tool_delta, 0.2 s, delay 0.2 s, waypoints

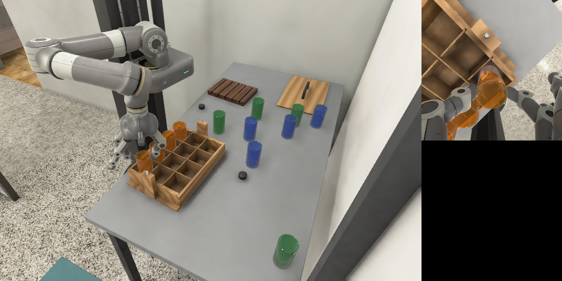R -224 631 644, -7 100 -1, -97 -7 -21, 42, tips 0 -34 175, 30 99 175, 0 31 177, -30 96 176. Base. Camera 741, 0 66 75, 100 0 0

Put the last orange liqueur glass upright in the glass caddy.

R500499510500500500485t500508498i500500500m500487497r500500500 B501500500
